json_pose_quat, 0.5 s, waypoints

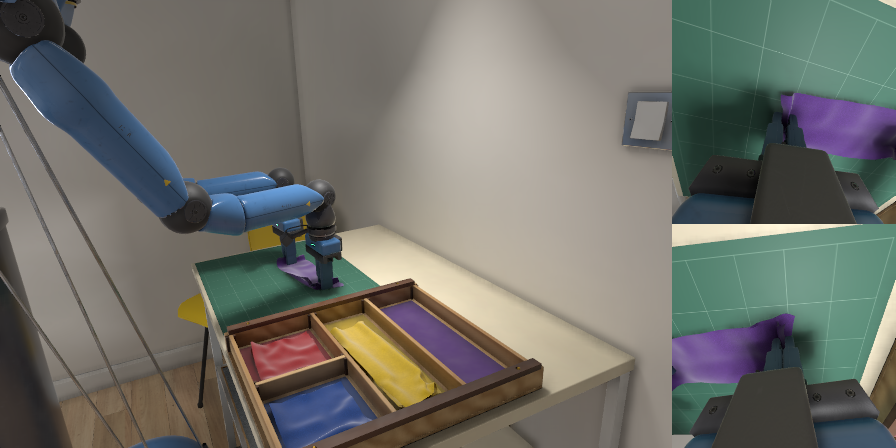R 564 -62 807, 0 3 -100, 10 -99 -3, 5. L 540 136 807, 1 -4 -100, 9 -100 4, 9. Base. Camera 195 -1021 1286, 37 88 -31, 91 -41 -7
{"right": {"position": [0.564, -0.062, 0.807], "rotation": [0.017, -0.999, -0.048, -0.002], "gripper": 0.005}, "left": {"position": [0.540, 0.136, 0.807], "rotation": [0.019, 0.999, 0.043, 0.002], "gripper": 0.009}, "base": [0.000, 0.000, 0.000]}

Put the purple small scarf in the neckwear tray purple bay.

{"right": {"position": [0.563, -0.062, 0.815], "rotation": [0.020, -0.999, -0.047, -0.002], "gripper": 0.000}, "left": {"position": [0.540, 0.136, 0.815], "rotation": [0.022, 0.999, 0.045, 0.000], "gripper": 0.005}}
